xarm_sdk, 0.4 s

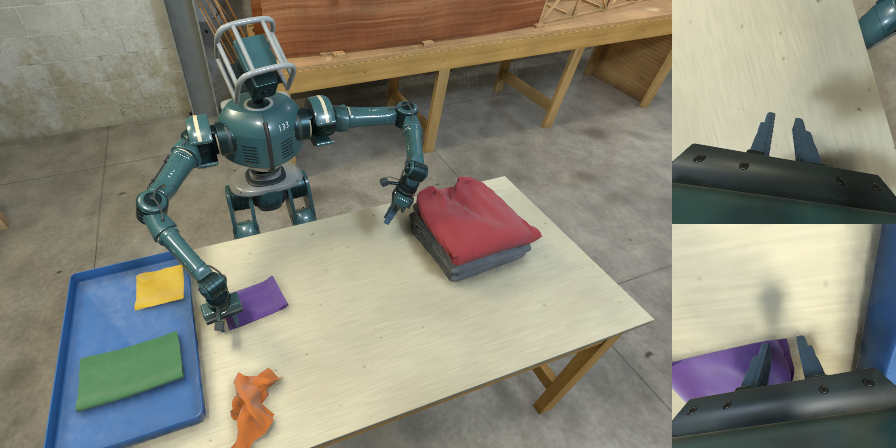R 565 -260 818, 0 4 -100, 10 -99 -4, 36. L 384 356 927, 0 -42 -91, -87 45 -21, 26. Base. Camera 1324 -170 1938, -67 24 -70, 33 94 0
right.set_servo_cartesian([565.4, -260.2, 818.0, -177.7, -0.2, 6.0])
right.set_gripper_position(275)
left.set_servo_cartesian([384.1, 355.9, 927.0, -166.9, -21.2, -122.4])
left.set_gripper_position(201)
base.move(0.0, 0.0, 0.0)

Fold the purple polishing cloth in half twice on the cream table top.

right.set_servo_cartesian([566.4, -261.1, 832.5, -177.8, -0.2, 5.9])
